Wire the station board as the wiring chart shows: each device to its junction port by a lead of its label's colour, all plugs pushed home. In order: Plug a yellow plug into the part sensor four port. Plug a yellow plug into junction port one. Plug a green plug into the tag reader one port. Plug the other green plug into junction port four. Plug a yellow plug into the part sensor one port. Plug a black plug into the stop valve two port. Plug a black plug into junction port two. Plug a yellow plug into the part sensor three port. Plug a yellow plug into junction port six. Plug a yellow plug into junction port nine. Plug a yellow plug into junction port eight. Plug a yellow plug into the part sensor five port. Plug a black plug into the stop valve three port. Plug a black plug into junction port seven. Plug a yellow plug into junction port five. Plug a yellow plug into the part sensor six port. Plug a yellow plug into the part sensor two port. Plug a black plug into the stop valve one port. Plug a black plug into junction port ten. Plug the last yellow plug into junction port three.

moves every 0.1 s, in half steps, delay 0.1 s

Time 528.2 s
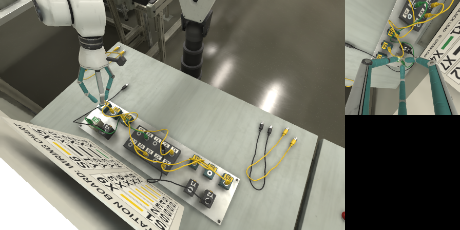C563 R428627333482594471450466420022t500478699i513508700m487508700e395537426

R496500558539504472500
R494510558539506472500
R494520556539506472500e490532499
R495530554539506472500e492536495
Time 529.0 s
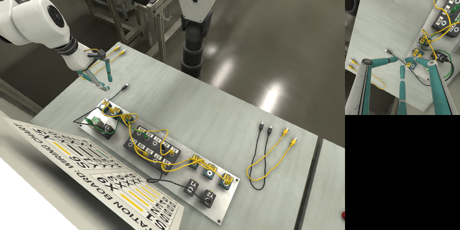C563 R428632354515598515443521420022t500478699i513508700m487508700e392548427

R499558534539504474500
R501562530539504474500
R501564526537506472500
R504566524537506472500
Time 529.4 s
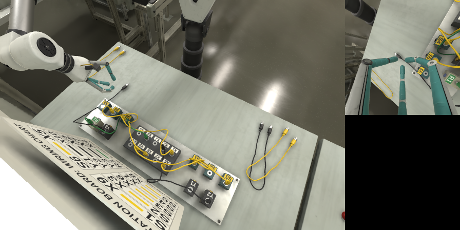C563 R429641361530588536447547429022t500478699i513508700m487508700e393558421

R502566524537506474500e531580449
R504568522537504474500e540584446
R502560518532504477500
R504552517526502483500
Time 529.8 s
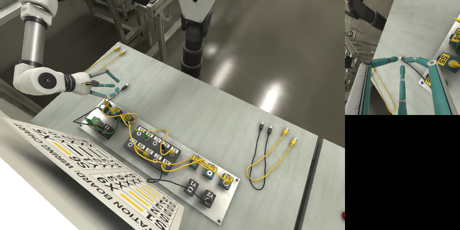C563 R430653366547570555456572446022t500478699i513508700m487508700e399575411

R503540512515502489500
R507530513
R505522511
R505514507
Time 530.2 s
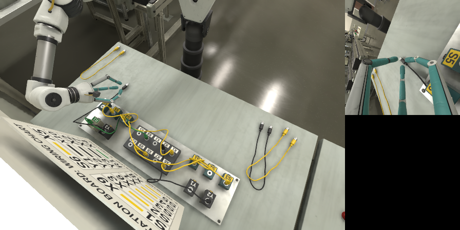C563 R430659369552561560460579454022t500478699i513508700m487508700e402581409

hold
hold
hold
R505506515500494502500
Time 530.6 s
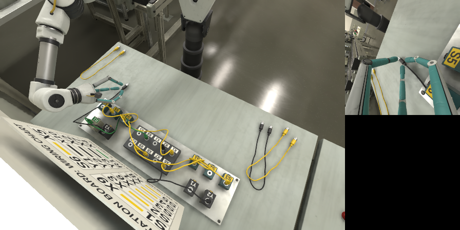C563 R430662369552561560460579454022t500478699i513508700m487508700e402582409

R506516525500490502500
R507522529
R506522521
R503520512
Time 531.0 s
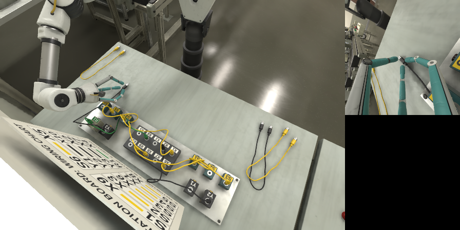C563 R431665373549561562462579452022t500478699i513508700m487508700e401583410

R501514506
R502508502
R502504502
hold
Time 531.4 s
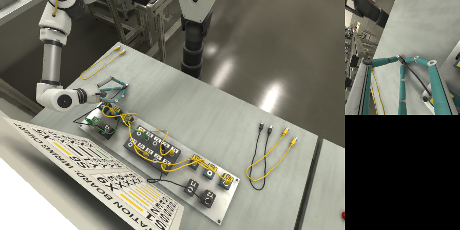C563 R431667374549561562462579452022t500478699i513508700m487508700e401584410

R502500502
Ri500501499
Ri501502499m500502500
Ri501503499
Ri501504500m499504500
Ri496500501m504500501
Ri496500501
Ri496500501m504500501
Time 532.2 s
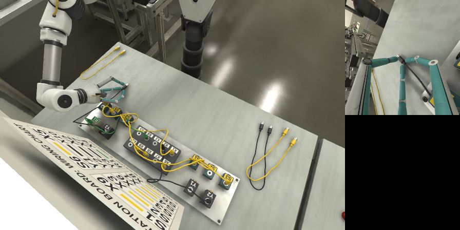C563 R430667374549561562462579452021t500478699i513508699m487507699e401584410

Ri496499501m505500500
Rm505499500
Ri497498500m506498499
hold
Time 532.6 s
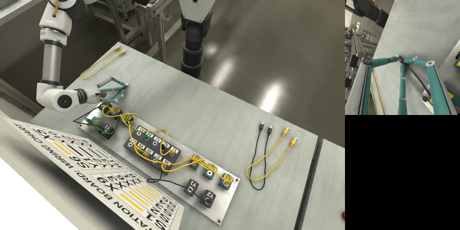C563 R430667374549561562462579452016t500478699i509506700m491506701e401584410

hold
hold
hold
Ri493497498m504497498
Ri492498498m505496497
